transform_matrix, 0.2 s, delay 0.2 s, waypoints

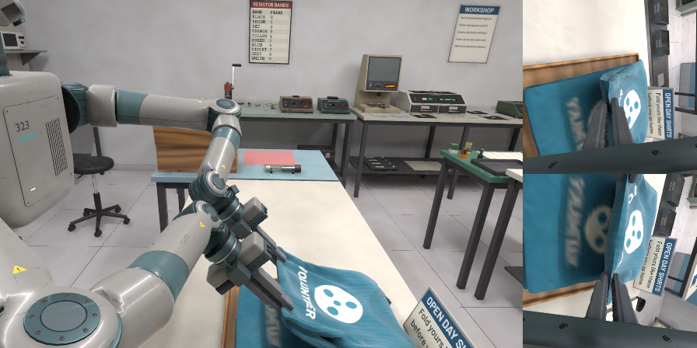R 661 -159 150, 68 0 -73, 73 1 68, 8. L 660 7 149, 68 0 -74, 74 1 68, 8. Base. Camera 589 -718 651, 3 94 -35, 100 -2 3
right matrix: -0.008 0.734 0.680 0.661 1.000 0.007 0.004 -0.159 -0.002 0.680 -0.734 0.150; gripper: 0.008
left matrix: -0.008 0.735 0.678 0.660 1.000 0.007 0.004 0.007 -0.002 0.678 -0.735 0.149; gripper: 0.008
base: 0.000 0.000 0.000

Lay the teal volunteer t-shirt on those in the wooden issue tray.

right matrix: -0.007 0.709 0.705 0.606 1.000 0.007 0.003 -0.159 -0.003 0.705 -0.709 0.100
left matrix: -0.004 0.765 0.644 0.604 1.000 0.003 0.003 0.006 0.000 0.644 -0.765 0.098; gripper: 0.005
